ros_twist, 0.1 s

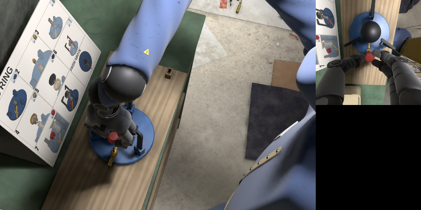R 512 204 154, 3 -9 -100, -93 -37 1, 17, tips 0 -20 176, 15 20 178, -15 21 177. Camera 102 640 1428, 26 -40 -88, -78 -63 6

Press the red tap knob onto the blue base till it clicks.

twist: {linear: {x: 0.006, y: -0.001, z: -0.131}, angular: {x: 0.00, y: 0.00, z: 0.00}}
gripper: {position: 0.003}
thumb: {thumb_x: 0.000, thumb_y: -0.028, thumb_z: 0.010}
index: {index_x: 0.000, index_y: 0.015, index_z: 0.005}
middle: {middle_x: 0.000, middle_y: 0.022, middle_z: 0.009}
